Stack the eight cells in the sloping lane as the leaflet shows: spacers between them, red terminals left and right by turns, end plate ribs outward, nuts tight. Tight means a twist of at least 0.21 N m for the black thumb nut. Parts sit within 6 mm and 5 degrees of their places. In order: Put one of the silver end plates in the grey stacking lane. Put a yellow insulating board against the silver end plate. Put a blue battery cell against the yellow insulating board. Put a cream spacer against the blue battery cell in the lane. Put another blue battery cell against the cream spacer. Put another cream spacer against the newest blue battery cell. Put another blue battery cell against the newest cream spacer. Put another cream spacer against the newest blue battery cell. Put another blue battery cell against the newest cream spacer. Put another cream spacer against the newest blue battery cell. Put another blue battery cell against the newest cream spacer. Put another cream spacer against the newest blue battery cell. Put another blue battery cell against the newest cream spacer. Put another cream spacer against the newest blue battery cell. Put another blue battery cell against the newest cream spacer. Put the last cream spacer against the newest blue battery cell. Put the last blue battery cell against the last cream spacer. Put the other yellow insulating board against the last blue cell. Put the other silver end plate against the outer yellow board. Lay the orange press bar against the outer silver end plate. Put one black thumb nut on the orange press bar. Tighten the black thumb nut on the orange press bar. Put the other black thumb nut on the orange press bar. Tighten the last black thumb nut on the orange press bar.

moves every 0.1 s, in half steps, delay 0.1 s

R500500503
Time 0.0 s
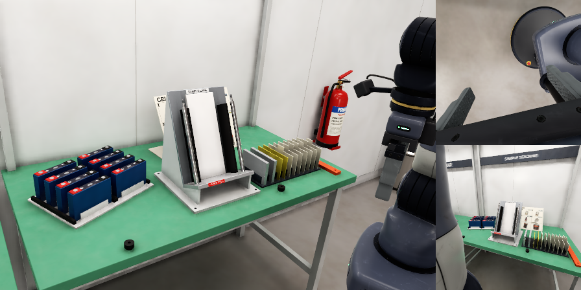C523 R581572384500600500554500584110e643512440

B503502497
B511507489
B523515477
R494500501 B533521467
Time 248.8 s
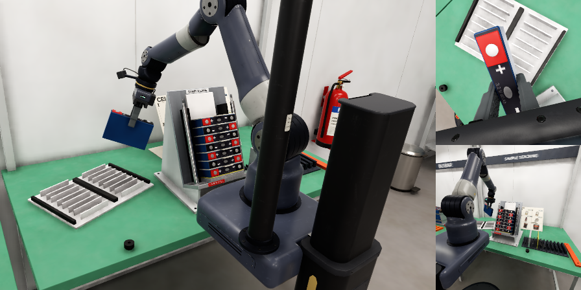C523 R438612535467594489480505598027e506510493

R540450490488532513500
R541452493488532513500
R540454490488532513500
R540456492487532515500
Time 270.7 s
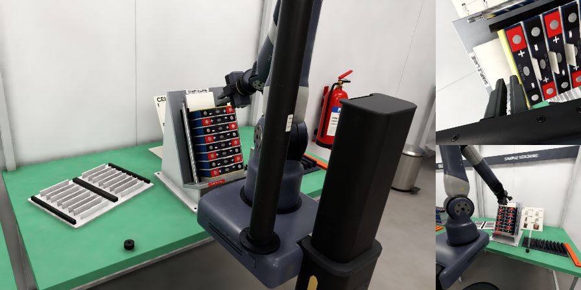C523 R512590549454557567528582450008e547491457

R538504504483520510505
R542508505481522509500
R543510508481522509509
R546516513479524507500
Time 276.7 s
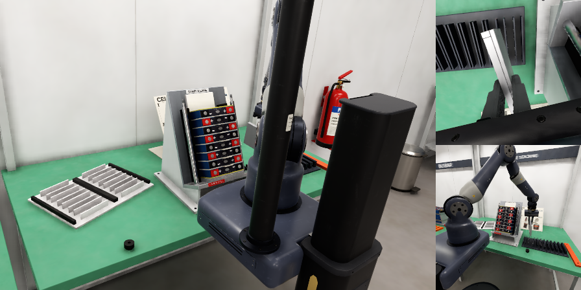C523 R556630584492599513433505426013e554514514

R470428504524472503500
R477424502527474501500
R487418496527476499500
R494416492528478497500
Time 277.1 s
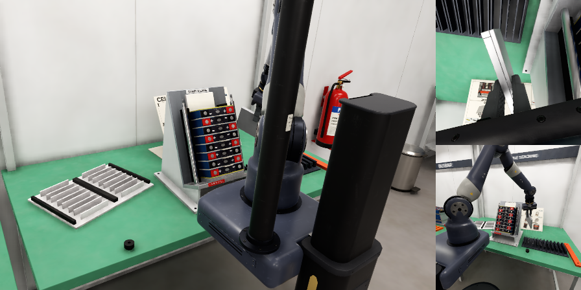C523 R550614585485595529449518416013e552505503

R501414490529480493500
R502416486529480492500
R498418485530480490500
R490424483528480489500
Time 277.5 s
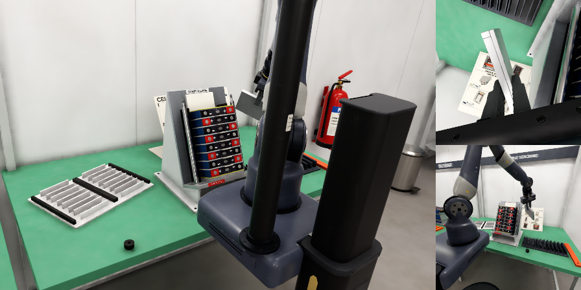C523 R549597583483587546464538415013e551497487

R477426479528478489500
R463430475527476491500
R450438472527476493500
R438446468526476495500
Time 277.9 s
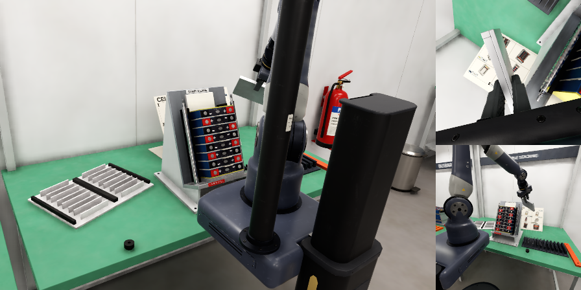C523 R544581579481578560482557420013e549492471

R427454465526474497500
R419462461523472498500
R417470456521472500500
R416480452519472499500
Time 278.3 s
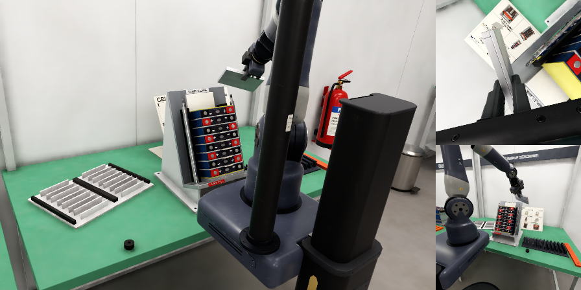C523 R529571571471566569498572431013e547491457

R424492446517472498500
R437504443513472497500
R456514448511476497500
R474522453509480496500
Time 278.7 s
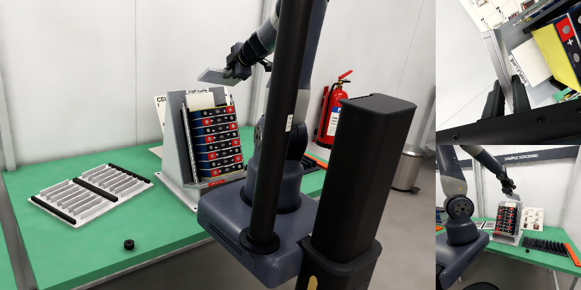C523 R513569560458558570513580442013e548491448

R490530460508484494500
R501538465507486491500
R510540472507488490500
R515538475507492490500
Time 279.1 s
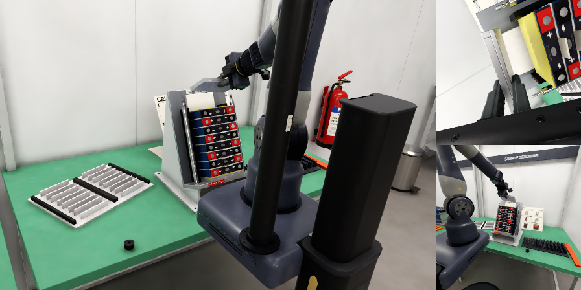C523 R509576551452556567524583449013e549491445

R514530481505494491500
R510520488502496492500
R505510495
hold
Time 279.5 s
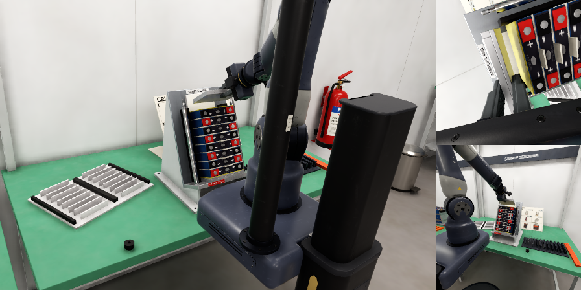C523 R512583547452557567532582453013e548491447

R500498500502500501500
hold
hold
hold
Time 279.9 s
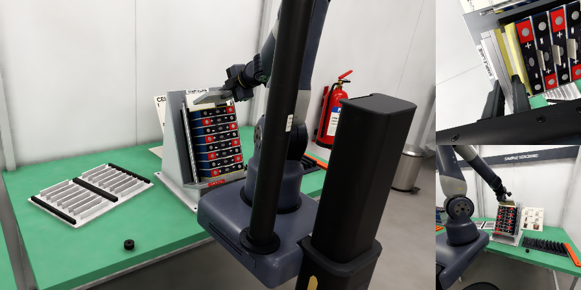C523 R512583546453557567533582453013e548491447

hold
hold
R501498502
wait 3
R499504502
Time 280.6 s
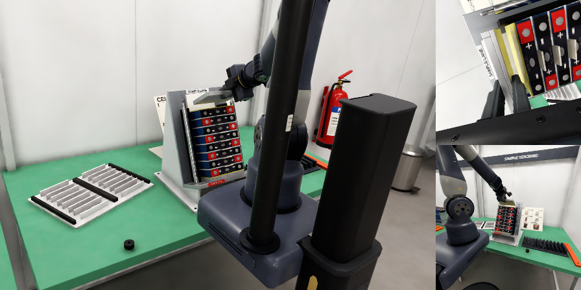C523 R512583547453557567533582453013e548491447

R496510505
R490520512
R487526515
R486524519
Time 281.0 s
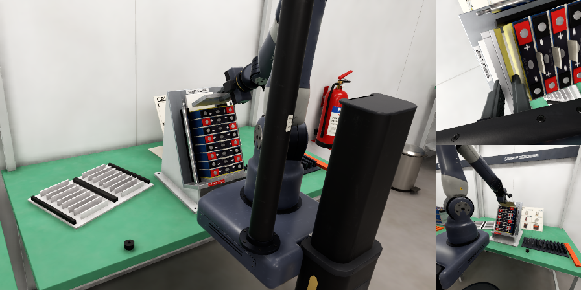C523 R511587548453557567533582453013e548491451

R486518521
R485514523
R485512523
R482512520
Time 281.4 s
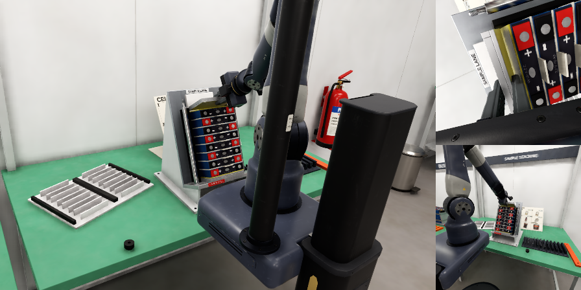C523 R508591553453557568533582453013e546491461

R483512516
R486508513
R490504508
R493502502
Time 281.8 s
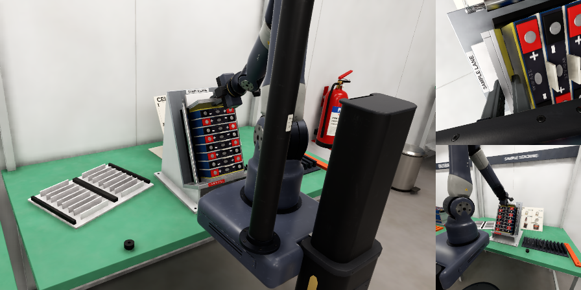C523 R505593557454557568533582453013e544492468

hold
hold
R497498497499498502515
R497498497499498502505
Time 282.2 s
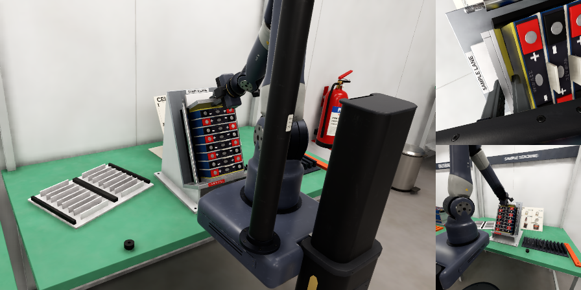C523 R505594558454557568533582453013e544492469

hold
hold
R502498499
R508490492
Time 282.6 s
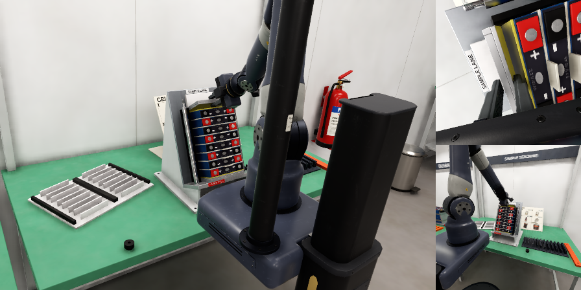C523 R504594557453557567533582453019e544492469

R516480481
R521474470
R524474467
R518480474
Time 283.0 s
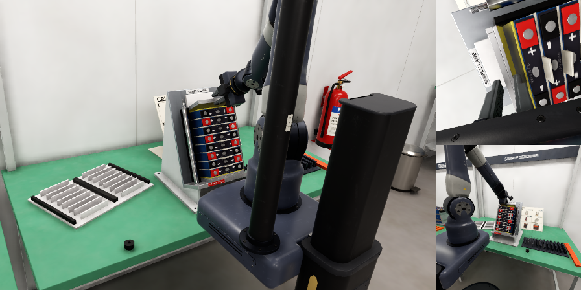C523 R508589553452557567532582454018e546491462

R511488484
R506494493
hold
hold
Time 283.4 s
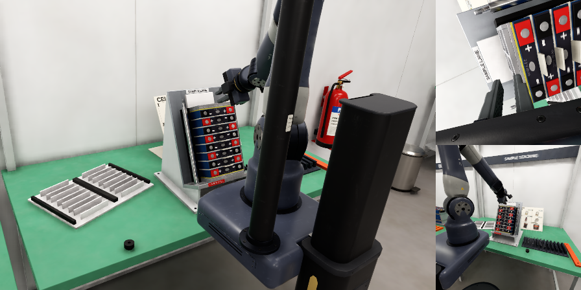C523 R510587550452557567532582453018e547491455

hold
R506498502503496497500
R512498501504490493500
R524496503506484487500
R536498504507478481505
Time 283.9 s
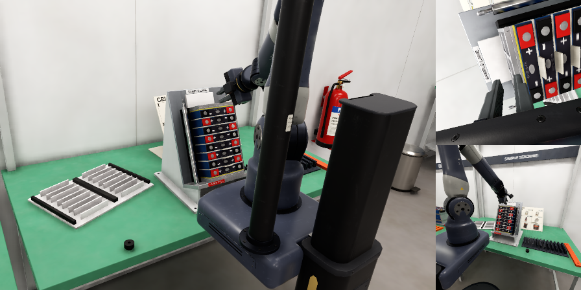C523 R511587550451557566538582457018e547491455

R549502510508474479500
R558510514506472477504
R564516518503474476500
R571522520501474475507
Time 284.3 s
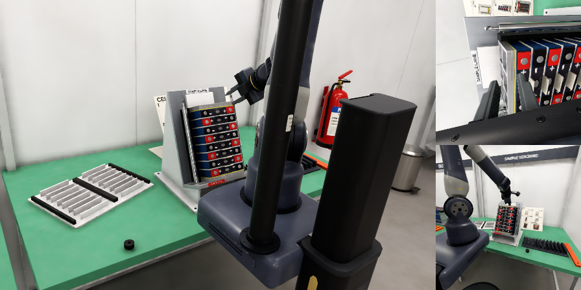C523 R522588552448562559558576471027e547491458

R575528523499474475500
R576532525499474475507
R575538527497472474500
R575542529494472476507
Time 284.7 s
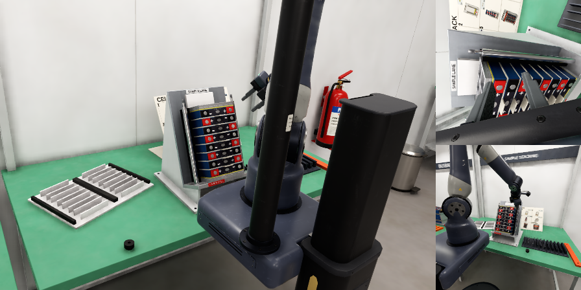C523 R539594557450572549576564484042e551492469

R578546532494474476500
R585548532496474476507
R581544531496474476500
R580540533494474476500
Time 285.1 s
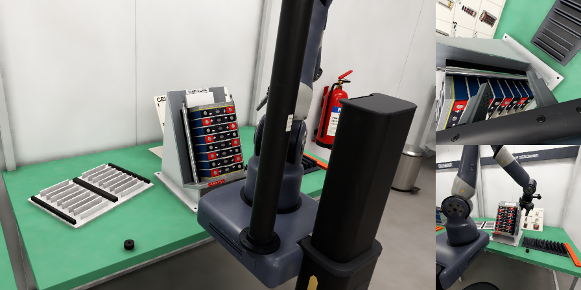C523 R556604564455582536587549499056e559497485

R580540535494474478500
R582542535494476478500
R586542534494474476500
R582540533494474478500
